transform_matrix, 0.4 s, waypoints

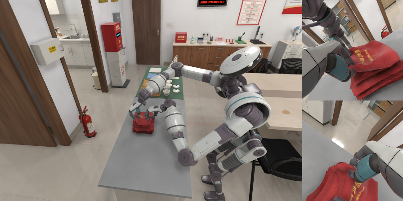R 845 -73 144, -12 3 -99, 99 11 -12, 0, tips 25 48 152, 32 69 154, 6 67 152. L 715 -77 143, 29 5 -95, -96 -1 -30, 0, tips 21 -54 150, 28 -73 155, 6 -69 153. Base. Camera 534 1021 1075, 13 -82 -55, -99 -13 -2
right matrix: -0.105 0.987 -0.123 0.845 0.993 0.110 0.034 -0.073 0.048 -0.119 -0.992 0.144; gripper: 0.000; thumb: 0.025 0.048 0.152; index: 0.032 0.069 0.154; middle: 0.006 0.067 0.152
left matrix: 0.025 -0.955 0.295 0.715 -0.999 -0.010 0.053 -0.077 -0.047 -0.296 -0.954 0.143; gripper: 0.000; thumb: 0.021 -0.054 0.150; index: 0.028 -0.073 0.155; middle: 0.006 -0.069 0.153
base: 0.000 0.000 0.000

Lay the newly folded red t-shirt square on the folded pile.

right matrix: -0.091 0.988 -0.126 0.849 0.995 0.094 0.024 -0.065 0.036 -0.124 -0.992 0.129; thumb: 0.026 0.078 0.139; index: 0.029 0.049 0.145; middle: 0.007 0.060 0.150
left matrix: 0.018 -0.965 0.262 0.719 -0.999 -0.007 0.044 -0.070 -0.040 -0.263 -0.964 0.125; thumb: 0.025 -0.076 0.140; index: 0.029 -0.049 0.145; middle: 0.007 -0.061 0.149
